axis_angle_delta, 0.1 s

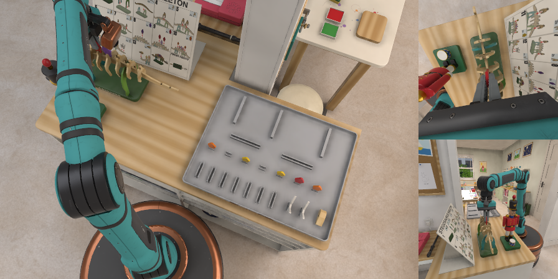R 612 419 225, 0 0 -100, 100 1 0, 5. Base. Camera 136 -189 1146, 32 13 -94, 39 -92 1

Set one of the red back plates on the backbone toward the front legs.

position: -0.1 -0.1 -0.6; gripper: 0.0
